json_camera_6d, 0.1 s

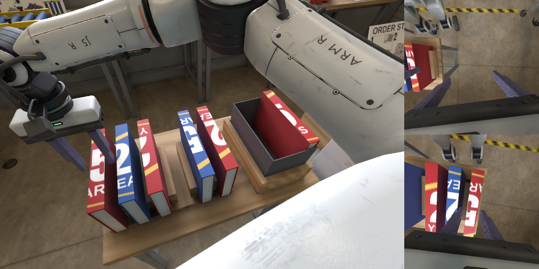R -257 64 445, 0 66 76, -95 24 -21, 54. L -524 63 288, 0 65 76, -88 36 -31, 128. Base. Head -28 49. Camera 559, 0 -65 -76
{"right": {"position": [-0.257, 0.064, 0.445], "rotation": [0.319, 0.715, -0.622, -0.948, 0.243, -0.206], "gripper": 0.054}, "left": {"position": [-0.524, 0.063, 0.288], "rotation": [0.470, 0.670, -0.575, -0.883, 0.357, -0.305], "gripper": 0.128}, "base": [0.000, 0.000, 0.000], "head": [-0.489, 0.862]}

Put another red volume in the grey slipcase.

{"right": {"position": [-0.257, 0.069, 0.451], "rotation": [0.319, 0.716, -0.621, -0.948, 0.242, -0.208], "gripper": 0.054}, "left": {"position": [-0.524, 0.063, 0.288], "rotation": [0.470, 0.670, -0.575, -0.883, 0.357, -0.305], "gripper": 0.128}, "base": [0.000, 0.000, 0.000], "head": [-0.488, 0.862]}
